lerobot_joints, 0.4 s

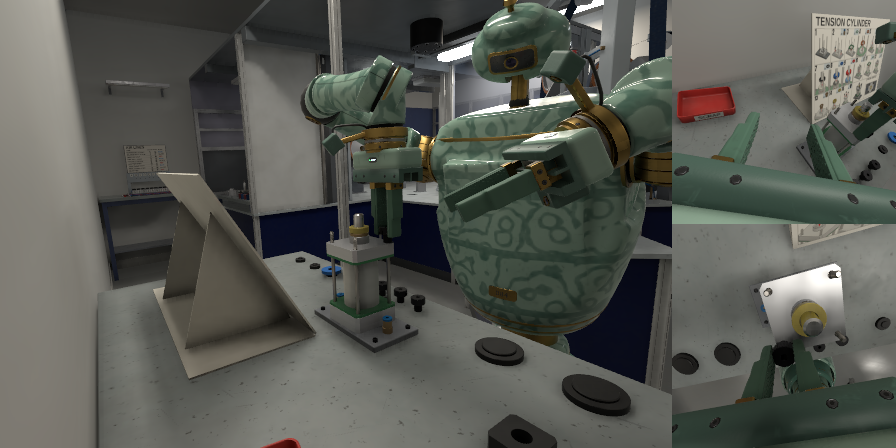R joints 131 19 -105 99 -94 98 54, 472 -47 1014, 0 1 -100, -16 -99 -1, 22. L joints 89 60 -64 128 82 -52 -139, 537 118 1070, 61 -66 -43, -74 -68 0, 56. Torso joints 235. Base. Camera 893 317 1125, -64 -74 -18, -75 66 -5
{"right_j1.pos": 130.9, "right_j2.pos": 19.4, "right_j3.pos": -104.6, "right_j4.pos": 99.2, "right_j5.pos": -94.1, "right_j6.pos": 97.6, "right_j7.pos": 53.8, "right_grip.pos": 20, "left_j1.pos": 88.6, "left_j2.pos": 60.3, "left_j3.pos": -63.8, "left_j4.pos": 128.3, "left_j5.pos": 81.7, "left_j6.pos": -52.2, "left_j7.pos": -139.0, "left_grip.pos": 51, "t1.pos": 235.2, "forward.pos": 0.0, "left.pos": 0.0, "turn_left.pos": 0.0}

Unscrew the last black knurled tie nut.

{"right_j1.pos": 132.0, "right_j2.pos": 19.5, "right_j3.pos": -106.0, "right_j4.pos": 99.8, "right_j5.pos": -92.5, "right_j6.pos": 95.5, "right_j7.pos": -0.2, "right_grip.pos": 0, "left_j1.pos": 88.5, "left_j2.pos": 60.3, "left_j3.pos": -63.9, "left_j4.pos": 128.3, "left_j5.pos": 81.5, "left_j6.pos": -52.1, "left_j7.pos": -139.0, "left_grip.pos": 51, "t1.pos": 236.2, "forward.pos": 0.0, "left.pos": 0.0, "turn_left.pos": 0.0}
